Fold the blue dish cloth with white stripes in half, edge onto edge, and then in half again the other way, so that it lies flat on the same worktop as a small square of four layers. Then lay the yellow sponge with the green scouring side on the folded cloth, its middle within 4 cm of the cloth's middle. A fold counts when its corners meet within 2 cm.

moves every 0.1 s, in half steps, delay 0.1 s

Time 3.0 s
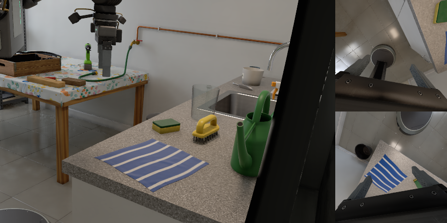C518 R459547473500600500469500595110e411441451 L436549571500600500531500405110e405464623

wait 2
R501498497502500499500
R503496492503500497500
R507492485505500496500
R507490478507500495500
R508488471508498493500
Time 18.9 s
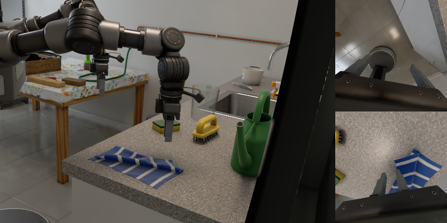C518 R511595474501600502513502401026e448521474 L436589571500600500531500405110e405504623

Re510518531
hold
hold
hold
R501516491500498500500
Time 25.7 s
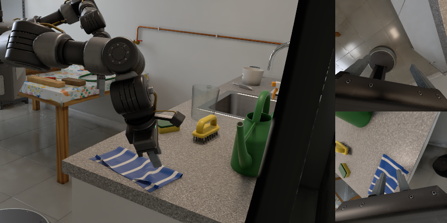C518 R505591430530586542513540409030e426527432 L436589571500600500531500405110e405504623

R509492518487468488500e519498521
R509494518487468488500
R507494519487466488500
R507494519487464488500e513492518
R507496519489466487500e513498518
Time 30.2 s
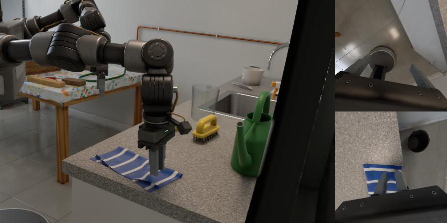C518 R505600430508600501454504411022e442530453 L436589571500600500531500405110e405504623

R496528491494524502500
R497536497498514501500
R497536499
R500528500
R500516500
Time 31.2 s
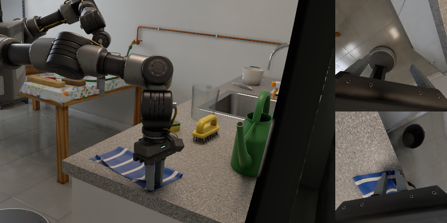C518 R504610428505600496438500422022e442534452 L436589571500600500531500405110e405504623

hold
hold
hold
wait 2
R499482509
R500462517
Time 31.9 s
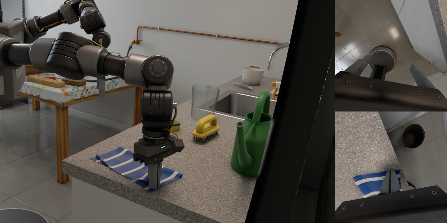C518 R504610428505600496438500422002e442534452 L436589571500600500531500405110e405504623

R500444528
R500436532
R499434537
R501438540
R501446542
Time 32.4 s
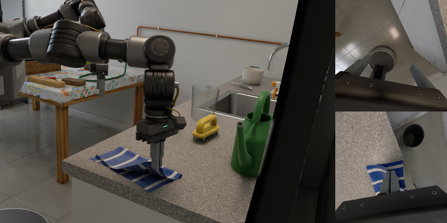C518 R504597434506600496438500422002e441526453 L436589571500600500531500405110e405504623

R501454542
R503458546
R503460548
R504464544
R502472533
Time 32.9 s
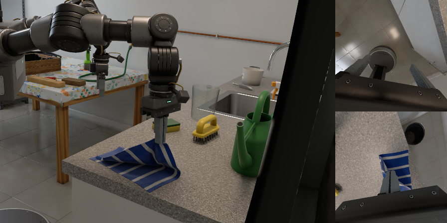C518 R505585446506600496438500422002e441516458 L436589571500600500531500405110e405504623

R502484521
hold
hold
hold
hold
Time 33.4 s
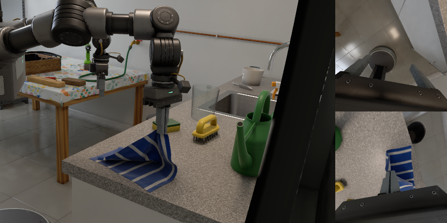C518 R505581450505600496438500422002e441513461 L436589571500600500531500405110e405504623

hold
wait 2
R499502496
R497514482
R493528464
R491540448
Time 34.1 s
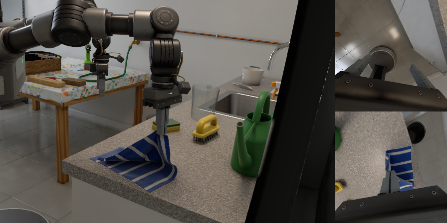C518 R505582449505600496438500422002e441514460 L436589571500600500531500405110e405504623

R490548440
R491550443
R492552452
R494552455
R494554457
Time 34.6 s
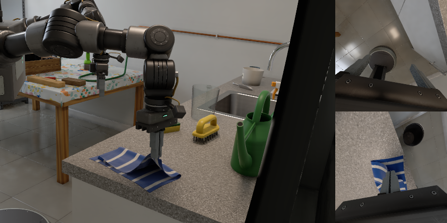C518 R503594435505600496438500422002e439521452 L436589571500600500531500405110e405504623

R495548465
R496544472
R497536480
R494532485
R496520491
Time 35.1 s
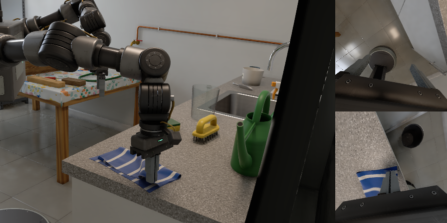C518 R502606427505600496438500422002e439529448 L436589571500600500531500405110e405504623

hold
hold
hold
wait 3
R499498503
hold
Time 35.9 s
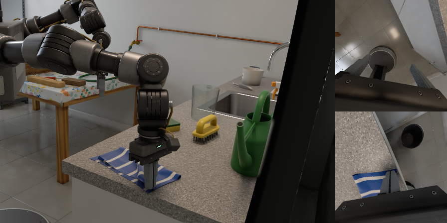C518 R501609426505600496438500422002e439530447 L436589571500600500531500405110e405504623

hold
hold
R499498496500500500514
R496498495
R492498490
R489500487
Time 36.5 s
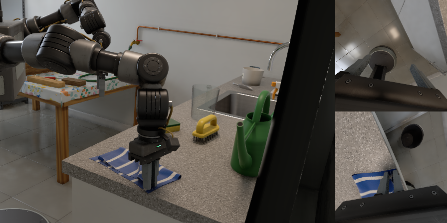C518 R501609425505600496438500422016e438530446 L436589571500600500531500405110e405504623

R489506487
R490508491
R495486498
R492458507500500500506
R472444532501500502500
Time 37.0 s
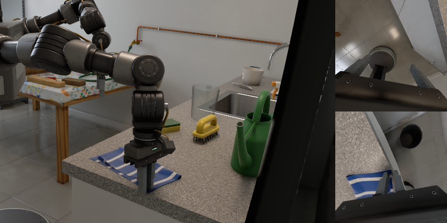C518 R499609423505600496438500422016e436530443 L436589571500600500531500405110e405504623

R445450557501500504500
R428466575504500505500
R420484582504500505500
R417496585504500505500
R415500586505500507500
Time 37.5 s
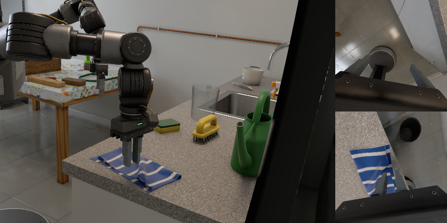C518 R486599437503600498438500422022e424523432 L436589571500600500531500405110e405504623

R414506582
R417514575
R430518557e481504484
R450514538
R474510521
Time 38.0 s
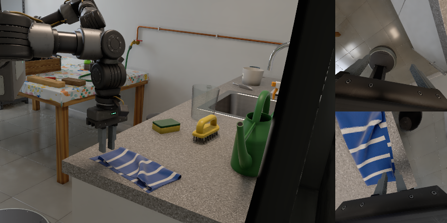C518 R466600456501600499438500422022e416523424 L436589571500600500531500405110e405504623

R490504508
hold
hold
hold
R498514501
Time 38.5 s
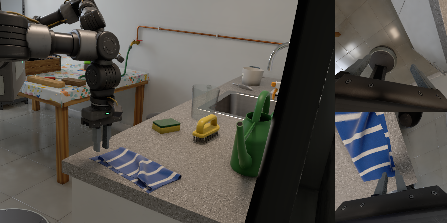C518 R462602459500600500438500422022e415523423 L436589571500600500531500405110e405504623

R497526499
R495532498
R497528497
R497524499
R498518501
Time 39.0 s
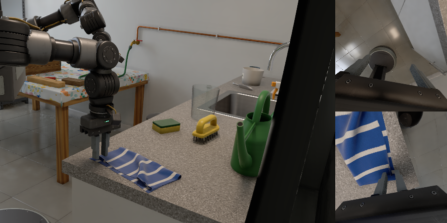C518 R462608458500600500438500422022e415526423 L436589571500600500531500405110e405504623

R498510501
R500504500
hold
R500500500500500500478
hold
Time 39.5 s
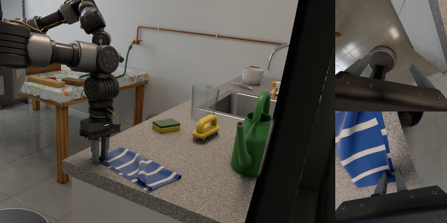C518 R462610458500600500438500422022e415527423 L436589571500600500531500405110e405504623

hold
hold
hold
hold
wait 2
R497486508
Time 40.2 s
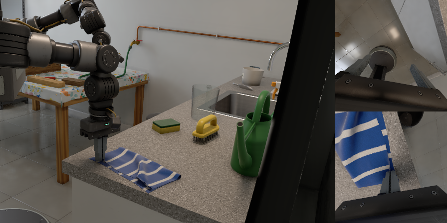C518 R462610459500600500438500422002e415527423 L436589571500600500531500405110e405504623

R492472514
R484476519
R477492517
R478510510
R486520503
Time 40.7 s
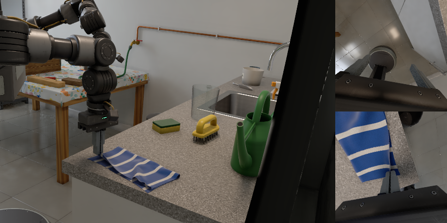C518 R459606462501600500438500422002e415526422 L436589571500600500531500405110e405504623

R493516498
hold
R498500501
hold
hold
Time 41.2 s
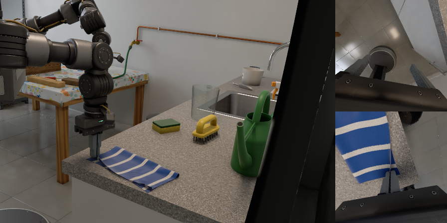C518 R457609462500600500438500422002e414527422 L436589571500600500531500405110e405504623

hold
hold
R500502500
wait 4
R499500496500500500514
R496498495
R496498495
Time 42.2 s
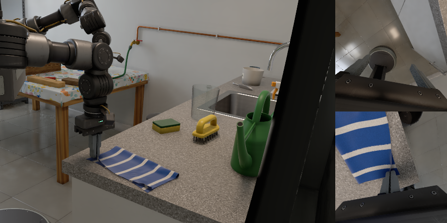C518 R457609462500600500438500422002e414528421 L436589571500600500531500405110e405504623

R497498497
R494496496
R493496492
R492498490
R492504490
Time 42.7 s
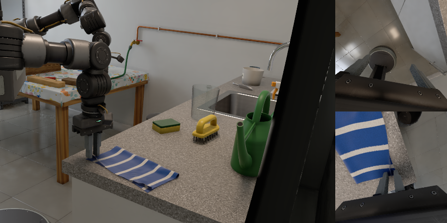C518 R455608460500600500438500422016e412529420 L436589571500600500531500405110e405504623

R493510492
R496514495
R497510499
R500500500
R502478499e500482504
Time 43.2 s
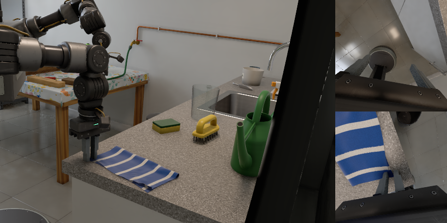C518 R454610459500600500438500422016e411530419 L436589571500600500531500405110e405504623

R507456497500498500514e497460508
R521442494502486499500e497454510
R534444489502474499500e501456513
R541460484503466497500
R545476483503462497500
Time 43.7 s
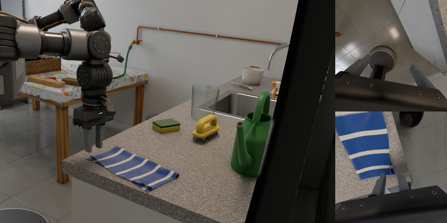C518 R458600457501600501445501416030e410522420 L436589571500600500531500405110e405504623

R543486484503462497500
R543488484503462497500
R541488484502460495500
R541490484500460496500
R543490484500460496500
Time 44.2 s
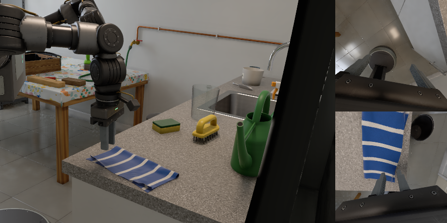C518 R469596453503600505477505403030e413519424 L436589571500600500531500405110e405504623

R543490484502462495500
R543490484502462493500
R543490484502462493500
R543490484502462493500
R546492485502462493500
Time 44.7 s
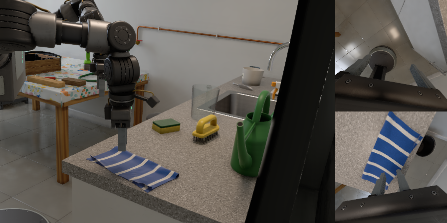C518 R480593448505600507512507401030e418516429 L436589571500600500531500405110e405504623

R546494485500460494500
R547496482500460494500
R547498482499462492500
R547500482501462491500
R549504481501462491500
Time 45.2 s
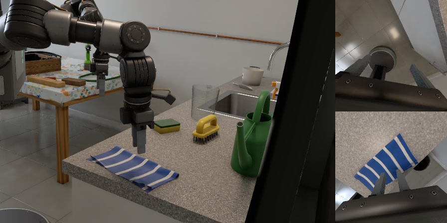C518 R492592444508599510545506411030e425514436 L436589571500600500531500405110e405504623

R550508481499462492500
R552512478499462492500
R550512479500466494500
R539510485498472494500
R529508491498480494500e546548558
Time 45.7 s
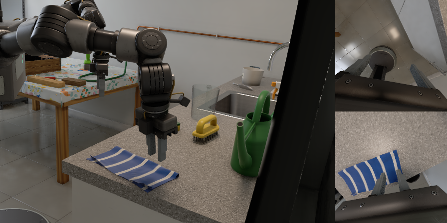C518 R505594438510599514572502431030e437521448 L436589571500600500531500405110e405504623

R514504497500490496500e528536539
Re512518515
R500498500
hold
hold
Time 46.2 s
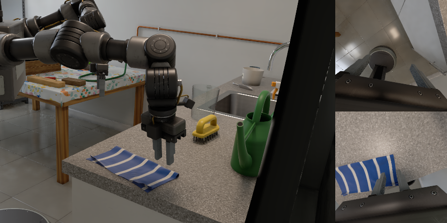C518 R509595437511598515579500438030e443527456 L436589571500600500531500405110e405504623

R499524498496500501500
R499550496
R497562497497498503500
R499558496
R497548499498500501500
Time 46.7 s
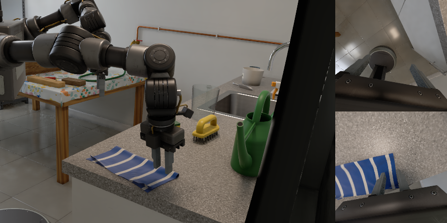C518 R508603437510599513579500438030e443532455 L436589571500600500531500405110e405504623

R498534501
R498516501
R500506500
R502506499498500501490
R502506499499500503490
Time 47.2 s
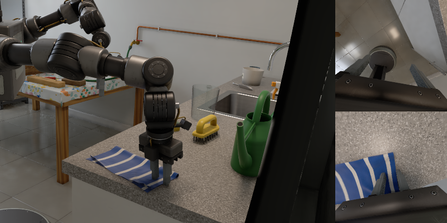C518 R508610437510599512579500438030e443535453 L436589571500600500531500405110e405504623

R502506499500500500490
R502506499500500500490
R501506497500500500490
R502506499500500500490
R502506499500500500490
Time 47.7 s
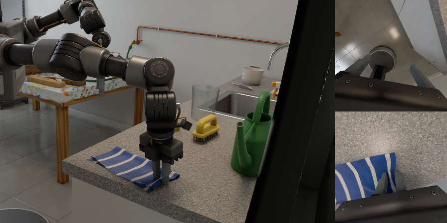C518 R508610437509599512579500438020e444536454 L436589571500600500531500405110e405504623

R501506497500500500495
R502506499500500500495
hold
hold
hold
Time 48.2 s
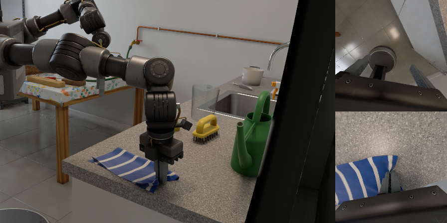C518 R508610437509599512579500438004e444535454 L436589571500600500531500405110e405504623

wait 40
R488494509497500497500
R475478518495500493500
R463456527494500490500
R455440532491500488500
R452434538491500486500
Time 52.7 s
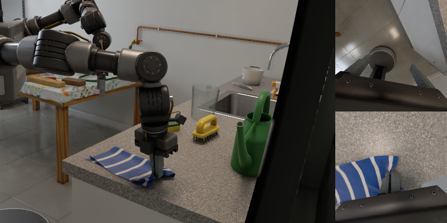C518 R504606440513599509578495438003e434531440 L436589571500600500531500405110e405504623

R453436539491500486500e441472446
R452440538491502486500e451470461
R450442538489502487500e457466472
R447450540489502487500e463478476
R446464542489500487500e469482480
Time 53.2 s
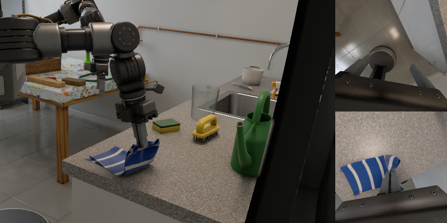C518 R492590449526597499576479438003e419524427 L436589571500600500531500405110e405504623

R447500540488500485500e476498481
R450534538488502485500
R452556536488502485500
R453560535488502485500
R458554531491500486500
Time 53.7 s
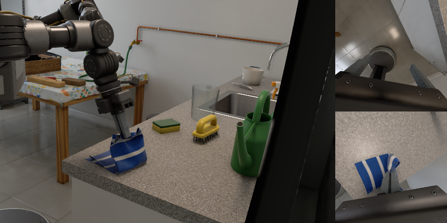C518 R479592459539591488571462441003e414524422 L436589571500600500531500405110e405504623

R464546529491500488500
R469538525
R472534521
R477530517500500500500
R480526514
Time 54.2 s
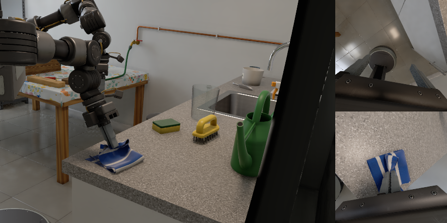C518 R470603466546587482567452443003e418526425 L436589571500600500531500405110e405504623

R486516509
hold
hold
hold
hold
R501498502500500500517
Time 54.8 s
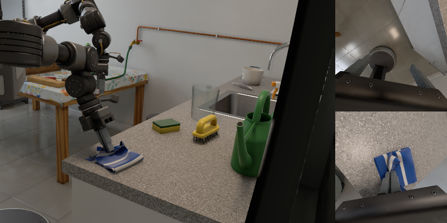C518 R467607468546587482567453443003e420527427 L436589571500600500531500405110e405504623

hold
hold
hold
hold
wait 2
R497502503503500507500e498492501
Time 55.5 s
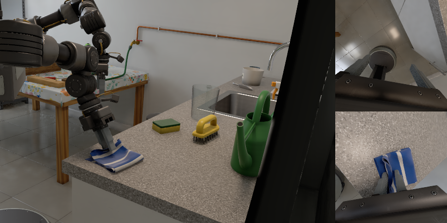C518 R467607468546587482567453443020e421527427 L436589571500600500531500405110e405504623

R491502505506500515500
R488502509509500524500
R485504510512500532500
R480504516514500535500
R476500520512500536500
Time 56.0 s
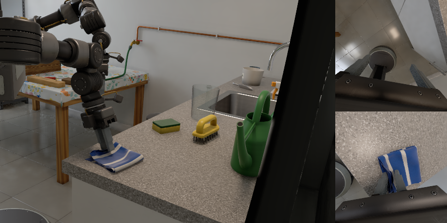C518 R465607470532594488573467441020e420525427 L436589571500600500531500405110e405504623

R471496524512500536500
R471490524510504532500
R479466517508514521500
R488442509505526509540e491464505
R496448501503534503540e488466502
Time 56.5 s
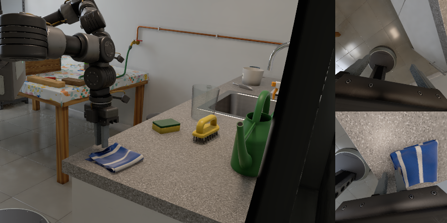C518 R459605475505600497576494436020e422523429 L436589571500600500531500405110e405504623

R501468497503538501540
R504486494501538502540
R506492493500540500540e496488501
R506496493502538499539e495482504
R505496496502538499500
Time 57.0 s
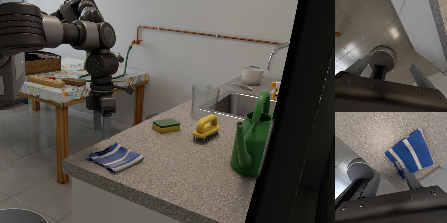C518 R459597474502600498552497414072e420517430 L436589571500600500531500405110e405504623

R504496494502538499500
R506498493500540500500
R508498493501540502500
R507498495503538501500
R504498494502538499500
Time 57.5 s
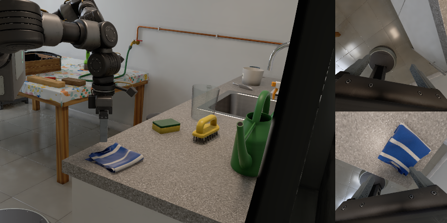C518 R461596473502600498519498402097e420516430 L436589571500600500531500405110e405504623

R504498494500538500500
R506498493500540500500
R507498495500538500500e498494501
R506498493502538499500
R507498495503538501500
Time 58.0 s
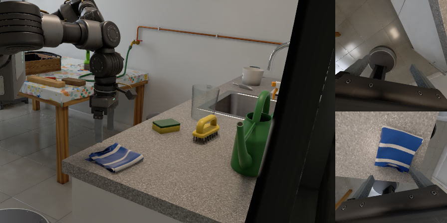C518 R462596471501600499484499401097e420517430 L436589571500600500531500405110e405504623

R504498494501540502500
R506498493500538500500
R507498495500538500500
R505500496500536500500
R503498497500528500500
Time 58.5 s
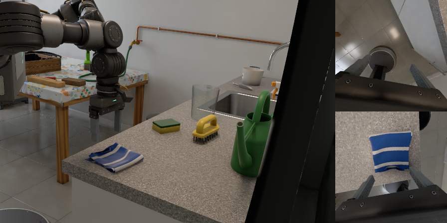C518 R464595470500600500451500413097e420518430 L436589571500600500531500405110e405504623

R502498495500520500500
hold
R500500500
R501500502500500500500
hold
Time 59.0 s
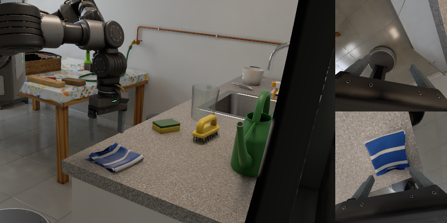C518 R465595469500600500439500421097e420518429 L436589571500600500531500405110e405504623

hold
R510514505495500504512
R520528512488500509500
R522538513488500509500e545490551
R516538509492500507500
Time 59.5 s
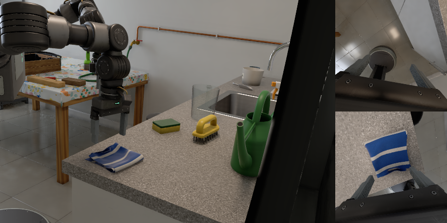C518 R466598470497600496439495421106e424517434 L436589571500600500531500405110e405504623

R507534502495500504500
R499530496
R495520491
R490510491
R490502491
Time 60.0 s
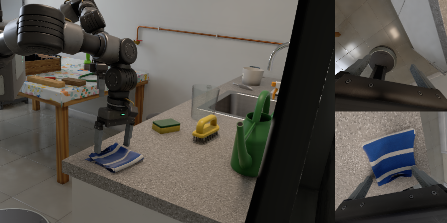C518 R468606470493599492439490422109e429519438 L436589571500600500531500405110e405504623

R491498488
R495498491
hold
hold
hold
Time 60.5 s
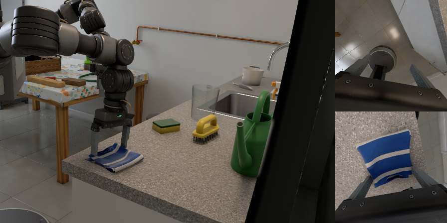C518 R467607468494600492439490421109e427519436 L436589571500600500531500405110e405504623

hold
hold
R498498501
hold
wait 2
R498482501499502498500
